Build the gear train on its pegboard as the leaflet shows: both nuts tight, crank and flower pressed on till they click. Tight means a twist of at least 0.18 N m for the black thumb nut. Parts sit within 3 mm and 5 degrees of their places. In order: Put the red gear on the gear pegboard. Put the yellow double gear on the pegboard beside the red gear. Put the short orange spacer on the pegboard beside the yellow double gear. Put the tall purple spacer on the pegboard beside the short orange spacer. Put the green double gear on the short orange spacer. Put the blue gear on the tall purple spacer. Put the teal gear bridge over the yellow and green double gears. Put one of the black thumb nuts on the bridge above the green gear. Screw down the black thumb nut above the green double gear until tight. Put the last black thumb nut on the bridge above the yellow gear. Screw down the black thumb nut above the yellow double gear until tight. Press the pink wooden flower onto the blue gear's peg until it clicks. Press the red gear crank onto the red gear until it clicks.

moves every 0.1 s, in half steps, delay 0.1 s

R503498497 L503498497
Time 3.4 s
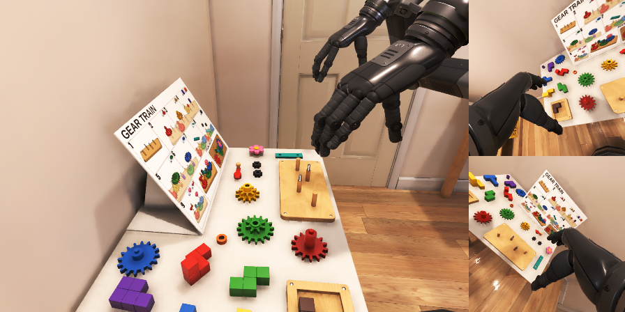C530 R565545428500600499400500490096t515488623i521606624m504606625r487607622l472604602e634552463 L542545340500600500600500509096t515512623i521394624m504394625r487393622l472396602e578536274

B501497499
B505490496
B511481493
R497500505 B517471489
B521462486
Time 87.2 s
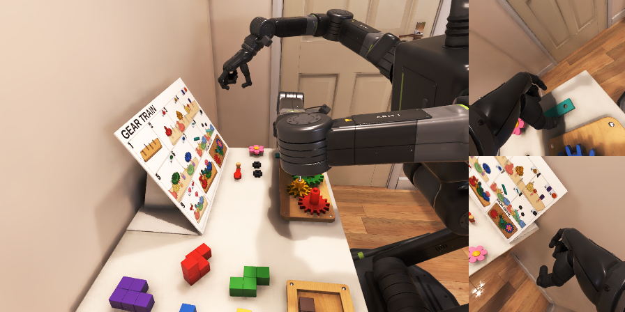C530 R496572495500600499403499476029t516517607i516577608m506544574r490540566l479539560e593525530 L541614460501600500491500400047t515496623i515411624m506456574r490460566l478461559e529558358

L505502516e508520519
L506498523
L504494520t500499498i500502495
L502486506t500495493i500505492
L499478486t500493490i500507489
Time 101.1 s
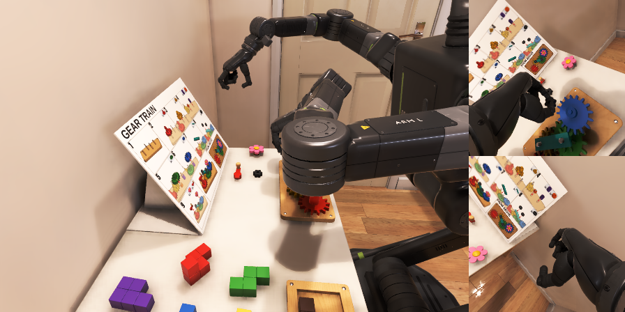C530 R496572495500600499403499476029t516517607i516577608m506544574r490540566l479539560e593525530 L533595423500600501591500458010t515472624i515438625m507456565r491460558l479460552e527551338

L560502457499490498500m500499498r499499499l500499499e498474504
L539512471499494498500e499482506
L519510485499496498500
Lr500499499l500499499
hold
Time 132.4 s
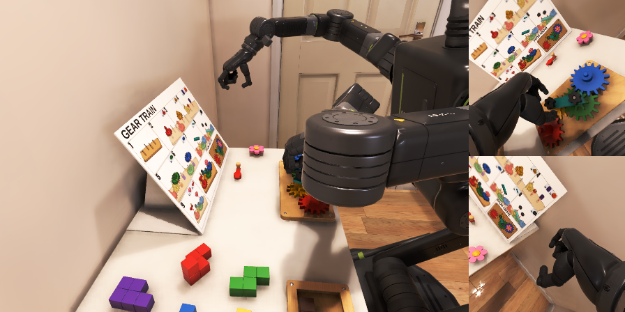C530 R496572496500600499403499476029t516517607i516577608m506544574r490540566l479539560e593525531 L537599400502600502596499473026t515482625i515425626m506457574r490460566l479461559e530541320

L473502486t500495499i500505499m500499500r499500500
L473500499t500486497i501510498m500500498r500500498l500499498
L475500510t501477495i502517496m500500497r500500497l501500497
L481498521t503477495i502516496m500500497r500500497l501499497
L492498525t504505501i499492502m500500502r500500502l500500502
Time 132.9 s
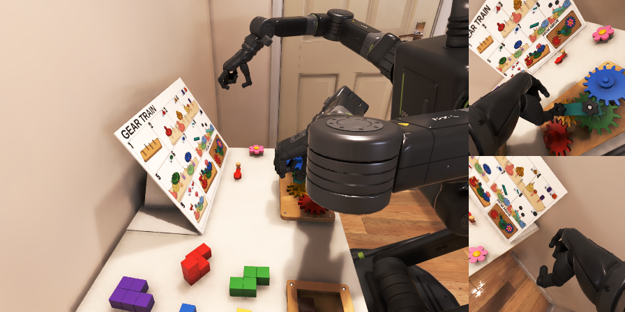C530 R496572495500600499403499476029t516517607i516577608m506544574r490540566l479539560e593525530 L529600398501600500597499477012t512473623i516437623m506456572r490460564l478461558e531542318

L503498523t501514504m500500502r500500502l500500502
L512498521i498486503
L524498517t500510502m500500501r500500501l500500501e493494529
L532498510t501510501
L533498499t500513501
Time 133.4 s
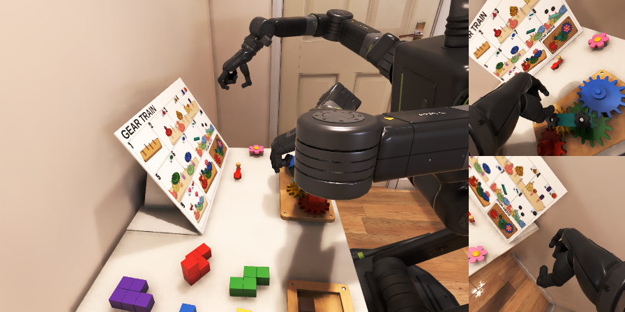C530 R496572495500600499403499476029t516517607i516577608m506544574r490540566l479539560e593525531 L529600405500600500597500477012t515470623i515429625m506456573r490460565l479461559e529541325

L530500486t499514501
L522502477t496513501
L513502472t495509501
L502500470
L493498475t498497500
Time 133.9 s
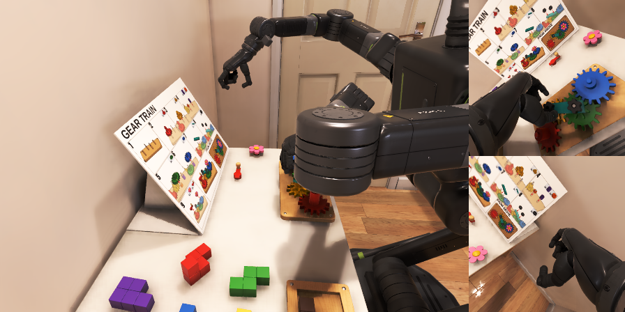C530 R496572495500600499403499476029t516517607i516577608m506544574r490540566l479539560e593525530 L535600402500600500597500477027t516484625i515429625m506456574r490460566l478461560e529542324

L486498483t501493500
L480498488
L478498498t502494499
L478498508t502494499
L483498517t503492499
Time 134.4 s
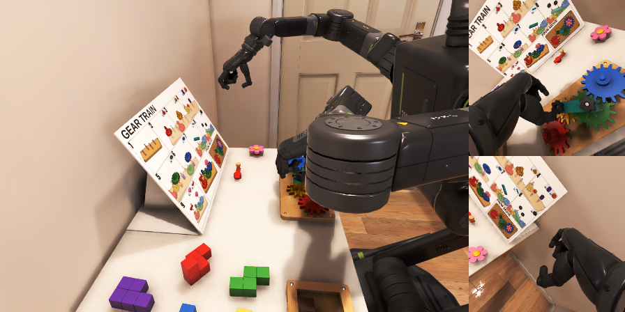C530 R496572495500600499403499476029t516517607i516577608m506544574r490540566l479539560e593525530 L531600398501600500597499477026t513483625i515429625m506456574r490460566l478461560e531542318

L492498525t505490499e492494522
L500498528t508490499
L511498530t512490500
L523498525
L531500516t512504502
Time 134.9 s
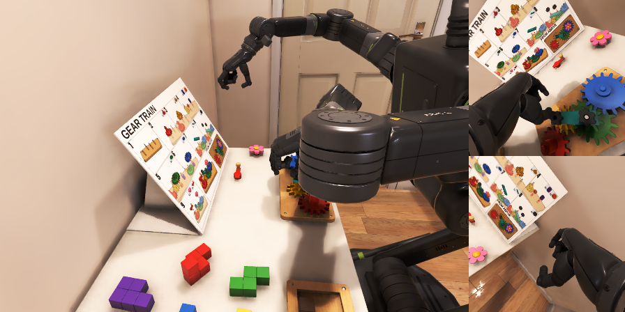C530 R495572495500600499403500476029t516517607i516577608m506544574r490540566l479539560e593525530 L528600403500600500597500477012t510469622i515429625m506456574r490460566l478461560e530541323

L531502500t507508502
L530502489t504510502
L519498479t497507501
L511498476t494504500
L501498473t493503500
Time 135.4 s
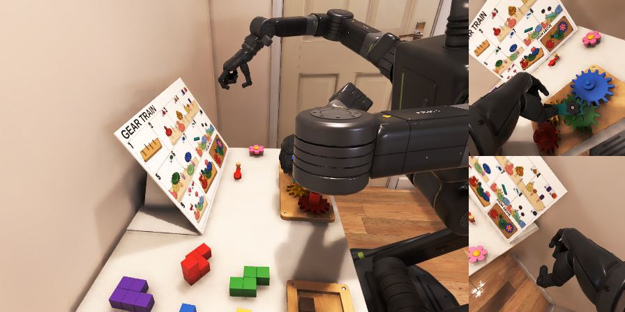C530 R496572495500600499403499476029t516517607i516577608m506544574r490540566l479539560e593525531 L535600403500600500597500477018t523475624i515429625m506456574r490460566l478461560e529542325

L491498473t492502500
L488498479t491500500
Lt492497499
Lt494495499
Lt498495499
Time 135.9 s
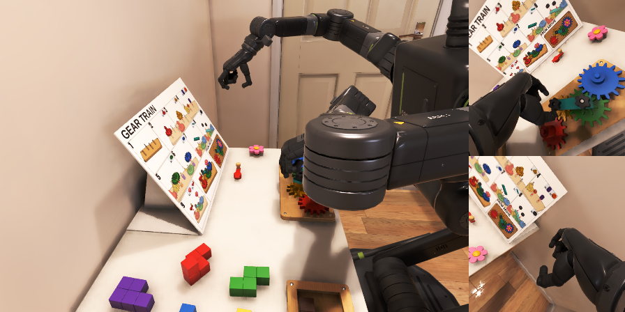C530 R496572495500600499403499476029t516517607i516577608m506544574r490540566l479539560e593525530 L534600398501600500597499477024t513482625i515429625m506456574r490460566l478461560e531542319

Lt500496499
L496496498t502496500
L485498494t503497500
L478498498t504497500e504492492
L477500506t504497500
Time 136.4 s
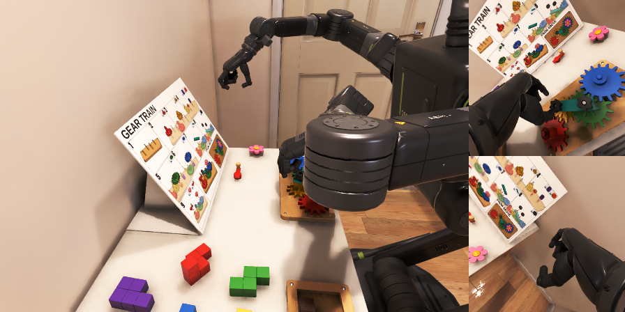C530 R496572495500600499403499476029t516517607i516577608m506544574r490540566l479539560e593525530 L532600398500600500597500477021t511478624i515429625m506456574r490460566l478461560e531542318

L483498517t505496500
L490498523t506496500
L501498527t508496500
L514500527
L525500521t509503501
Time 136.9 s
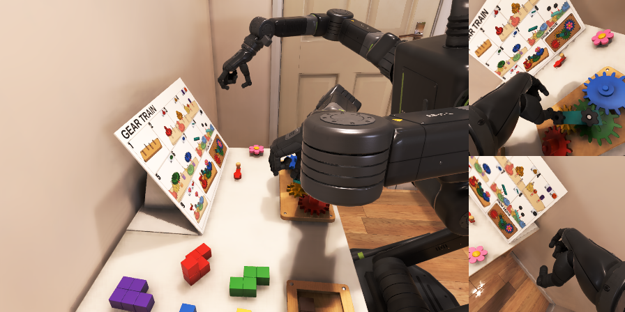C530 R496572495500600499403499476029t516517607i516577608m506544574r490540566l479539560e593525530 L528600402500600500597500477015t511472623i515429625m506456574r490460566l478461560e530541321

L532500510t507507502
L532500498t504509502
L530500486t501510502
L521500478t497510501
L513500472t496508501e505494481
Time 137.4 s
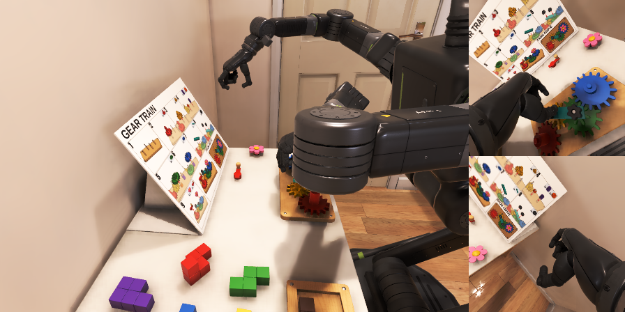C530 R496572496500600499403499476029t516517607i516577608m506544574r490540566l479539560e593525531 L534600404500600500597500477017t522474624i515429625m506456574r490460566l478461560e529542326

L503500472t495504500
L493498475t495501500
L483498483t495498499
L478498489t498496499
L476498499t499495499
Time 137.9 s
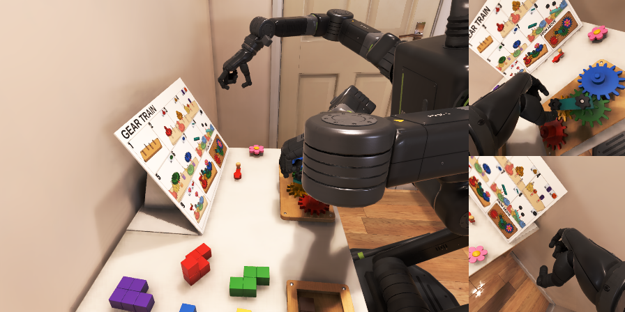C530 R496572495500600499403499476029t516517607i516577608m506544574r490540566l479539560e593525530 L533600398501600500597499477025t516483625i515429625m506456574r490460566l478461560e531541319

L476496509t499492499
L482496519t501491499
L490498526t504490499
L500496528t507490500
L513496528t510493500
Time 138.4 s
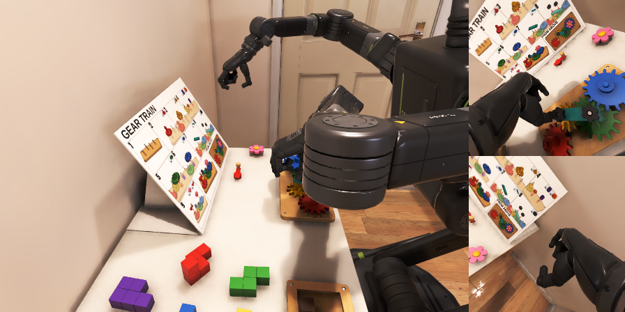C530 R496572495500600499403499476029t516517607i516577608m506544574r490540566l479539560e593525530 L528600400501600500597499477022t507479623i515429625m506456574r490460566l478461560e531541320

L523498522t510499501
L528500513t509504501e494498525
L530500499t506507502e497496515
L528500487t503509502
L521500481t499508501
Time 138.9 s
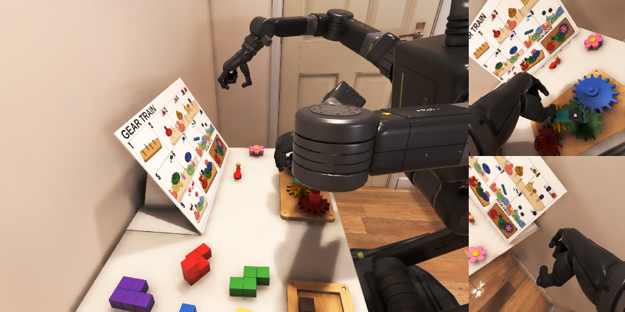C530 R496572496500600499403499476029t516517607i516577608m506544574r490540566l479539560e593525531 L533600405500600500597500477013t520471623i515429625m506456574r490460566l478461560e529541326

L514498476t497507501
L504498473t495507501
L493498472
L491498479t493502500
L494500489t493498499
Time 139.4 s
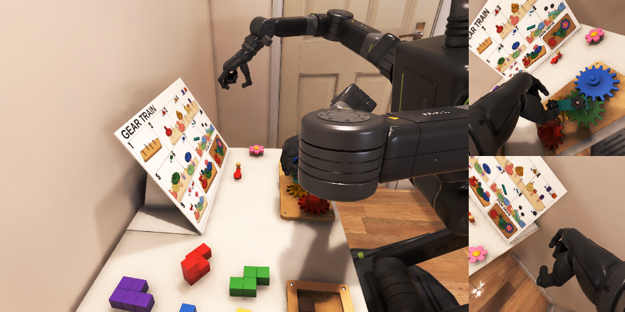C530 R496572495500600499403499476029t516517607i516577608m506544574r490540566l479539560e593525531 L535600400500600500597500477025t521482625i515429625m506456574r490460566l478461560e530541321

Lt493496499
Lt495495499
Lt497495499
L495498497t499495499
L482498494t501496499
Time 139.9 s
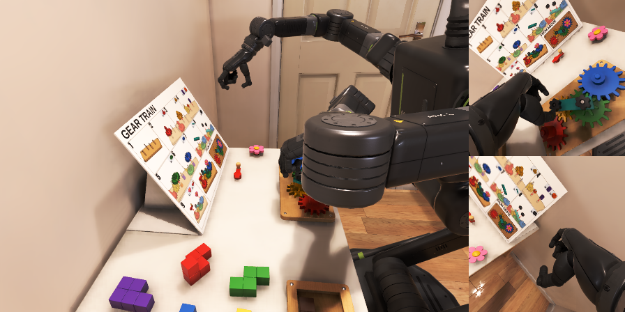C530 R496572495500600499403499476029t516517607i516577608m506544574r490540566l479539560e593525530 L534600399501600500597499477023t512480624i515429625m506456574r490460566l478461560e531541320

L476498499t502496500
L477496506t503495500
L483496517t504494500
L490498523t506494500
L503498526t507495500e491496530
